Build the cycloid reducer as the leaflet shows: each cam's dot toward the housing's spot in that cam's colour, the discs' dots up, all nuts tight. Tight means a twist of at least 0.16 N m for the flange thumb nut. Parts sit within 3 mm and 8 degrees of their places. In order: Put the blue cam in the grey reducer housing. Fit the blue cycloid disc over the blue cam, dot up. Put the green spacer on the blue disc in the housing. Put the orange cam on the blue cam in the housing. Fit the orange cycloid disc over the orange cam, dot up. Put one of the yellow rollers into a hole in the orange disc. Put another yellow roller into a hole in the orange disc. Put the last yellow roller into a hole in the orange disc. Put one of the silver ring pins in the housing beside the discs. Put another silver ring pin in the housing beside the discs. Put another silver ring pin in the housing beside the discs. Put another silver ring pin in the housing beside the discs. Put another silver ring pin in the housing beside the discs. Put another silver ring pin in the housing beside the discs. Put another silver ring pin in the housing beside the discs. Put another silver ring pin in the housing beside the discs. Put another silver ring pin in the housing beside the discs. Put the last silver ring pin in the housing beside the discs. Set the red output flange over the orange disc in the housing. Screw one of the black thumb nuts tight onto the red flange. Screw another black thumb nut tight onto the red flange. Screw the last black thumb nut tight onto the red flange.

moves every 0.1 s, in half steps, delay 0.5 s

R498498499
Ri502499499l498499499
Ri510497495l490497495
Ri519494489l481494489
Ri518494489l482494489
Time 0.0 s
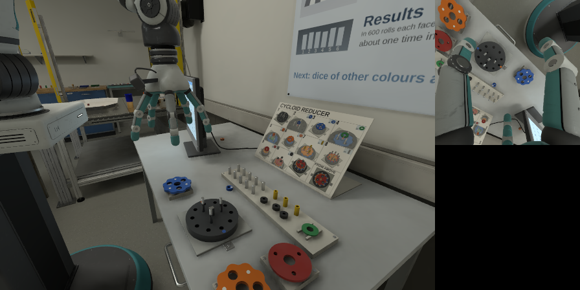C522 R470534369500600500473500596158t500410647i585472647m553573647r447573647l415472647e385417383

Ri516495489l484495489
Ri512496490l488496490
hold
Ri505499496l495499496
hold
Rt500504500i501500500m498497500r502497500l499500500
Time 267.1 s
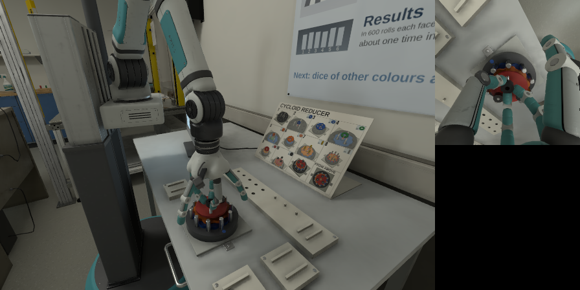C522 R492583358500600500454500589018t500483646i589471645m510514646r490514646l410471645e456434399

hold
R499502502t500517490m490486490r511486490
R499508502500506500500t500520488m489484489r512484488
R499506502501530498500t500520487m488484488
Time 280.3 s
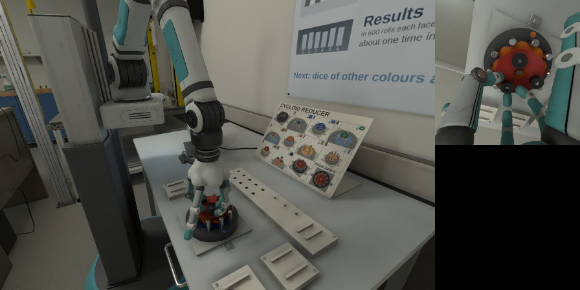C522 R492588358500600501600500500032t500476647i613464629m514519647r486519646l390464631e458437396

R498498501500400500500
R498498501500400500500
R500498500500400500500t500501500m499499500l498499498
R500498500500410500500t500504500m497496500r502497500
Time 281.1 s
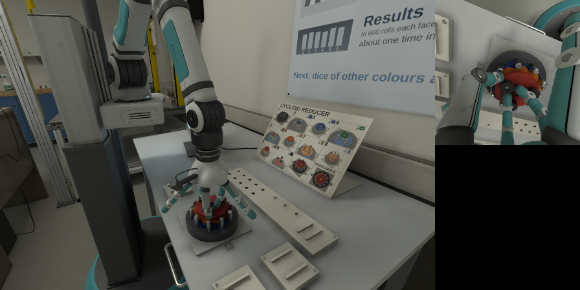C522 R492587358500600500503500600032t500476647i613464629m514519647r486519646l389464631e458437397

Rt500501499m499499499r500499500
R499500502498500499500t500508495i498500502m495494495r504495496l500500499
Rt500518490i494502505m491488491r508489492l503501502
Rt500524485m487482487r512484488l506502505
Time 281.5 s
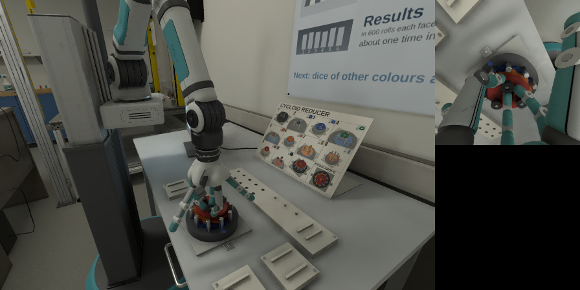C522 R492587358500600500450500587024t500481647i613464629m511516647r488517646l389464631e458437397

R500498500500502500500i494502505l506502505
R499498502500524500500t500522486i494502505l504502503
R499496502500552500500i494502505l503501502
R498496501500576500500i494502504
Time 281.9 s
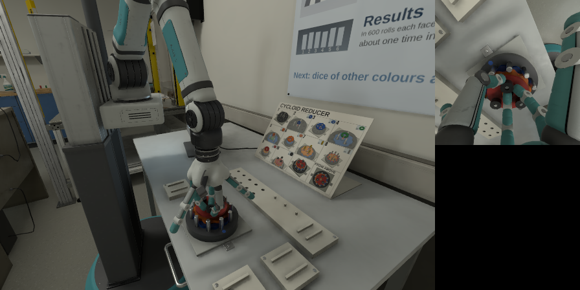C522 R492587358500600500449500586021t500481647i613464629m510515647r489515646l388464630e458437397

R498498501501592498500i494502504
R499498502501600498500i493502504r509484489l498499498
R499496502500602500500i493502504
R499498502500600500500i493502504l497499498
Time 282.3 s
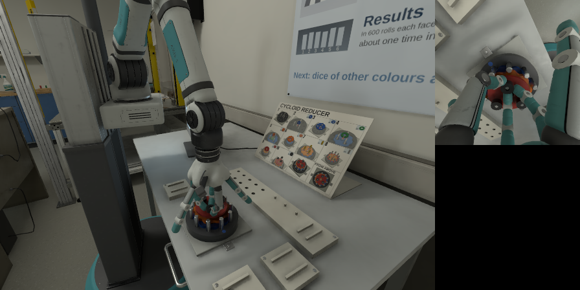C522 R492588358500600500455500590018t500483646i606466635m510514646r490515645l398467639e458437397

R499498502500600500500i494502503
R498496501500600500500
R499498502500600500500i496501502
R499498502501602498500
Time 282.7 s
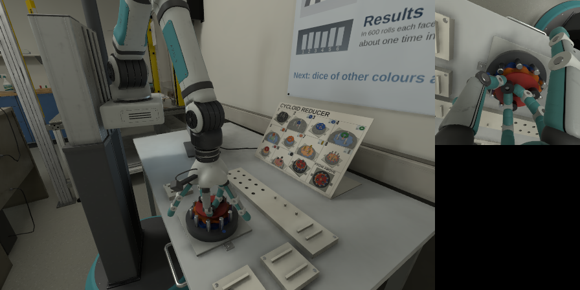C522 R492588358500600500520500598018t500483646i599468640m511513646r491515645l403469642e458437397

R498496499501602498500
R498498499500600500500
R499498502500600500500
R499498502500600500500
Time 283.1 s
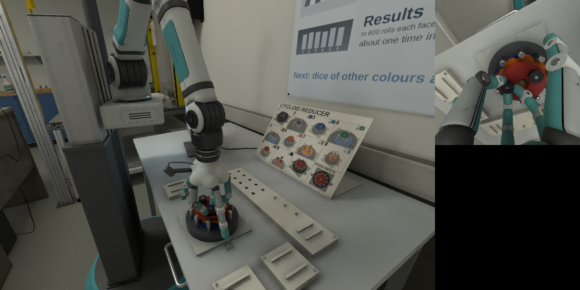C522 R492588358500600500583500556018t500483646i591470644m510513646r490515645l403468642e458437397

R498498501500600500500
R498498501500600500500
R498498501501600498500m486484487r509484490
R498498501501600498500
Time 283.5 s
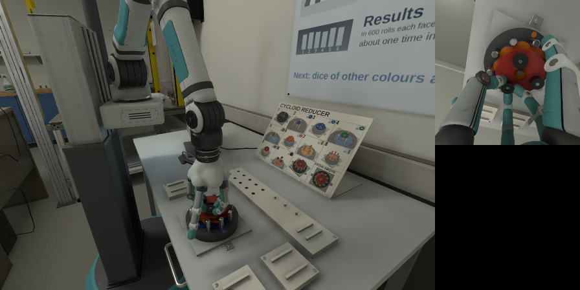C522 R492588358500600500598500482018t500483646i589471645m511513646r491515645l403468642e458437397

R498498501500602500500
R498498501500602500500
R498498501500600500500
R498498501500600500500
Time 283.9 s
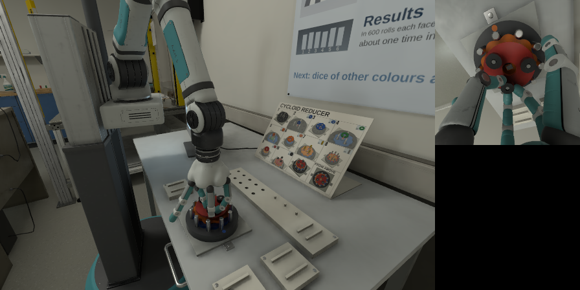C522 R492588358500600500558500419018t500483646i589471645m511513646r490514645l403468642e459437397

R498498501500600500500
R498498501500600500500
R498498501500600500500
R498498501500600500500
